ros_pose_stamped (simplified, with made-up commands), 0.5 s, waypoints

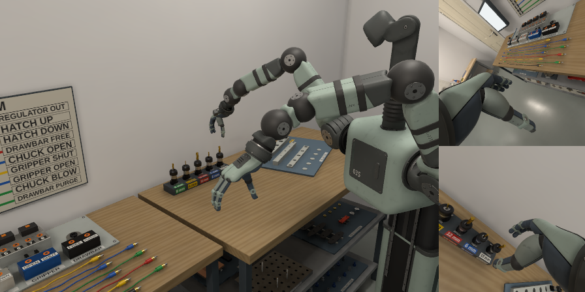R 369 -652 1075, -1 0 -100, 26 -96 0, 61, tips 13 3 104, 20 76 105, 6 76 105, -8 33 56. L 569 71 1155, 0 0 -100, -100 0 0, 81, tips 13 10 103, 18 -89 104, 3 -89 105, -11 -90 102. Base. Camera 848 796 1579, -30 -89 -35, -94 33 -3
right_pose: {position: {x: 0.3691, y: -0.6519, z: 1.0751}, orientation: {x: -0.991, y: -0.133, z: 0.006, w: 0.001}}
right_gripper: {position: 0.0612}
right_thumb: {thumb_x: 0.0125, thumb_y: 0.0026, thumb_z: 0.1042}
right_index: {index_x: 0.0199, index_y: 0.0763, index_z: 0.1053}
right_middle: {middle_x: 0.0056, middle_y: 0.0765, middle_z: 0.1050}
right_ring: {ring_x: -0.0081, ring_y: 0.0334, ring_z: 0.0556}
left_pose: {position: {x: 0.5694, y: 0.0714, z: 1.1554}, orientation: {x: 0.707, y: -0.707, z: -0.001, w: 0.001}}
left_gripper: {position: 0.0806}
left_thumb: {thumb_x: 0.0126, thumb_y: 0.0103, thumb_z: 0.1033}
left_index: {index_x: 0.0177, index_y: -0.0890, index_z: 0.1043}
left_middle: {middle_x: 0.0034, middle_y: -0.0895, middle_z: 0.1053}
left_ring: {ring_x: -0.0106, ring_y: -0.0901, ring_z: 0.1021}
base: {forward: 0.0000, left: 0.0000, turn_left: 0.000}

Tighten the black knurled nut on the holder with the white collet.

right_pose: {position: {x: 0.3705, y: -0.6501, z: 1.0766}, orientation: {x: -0.990, y: -0.142, z: 0.006, w: 0.002}}
right_gripper: {position: 0.0611}
right_thumb: {thumb_x: 0.0122, thumb_y: 0.0029, thumb_z: 0.1041}
right_index: {index_x: 0.0198, index_y: 0.0758, index_z: 0.1053}
right_middle: {middle_x: 0.0056, middle_y: 0.0757, middle_z: 0.1050}
right_ring: {ring_x: -0.0081, ring_y: 0.0334, ring_z: 0.0557}
left_pose: {position: {x: 0.5705, y: 0.0720, z: 1.1547}, orientation: {x: 0.707, y: -0.707, z: 0.000, w: 0.001}}
base: {forward: 0.0004, left: 0.0004, turn_left: 0.000}
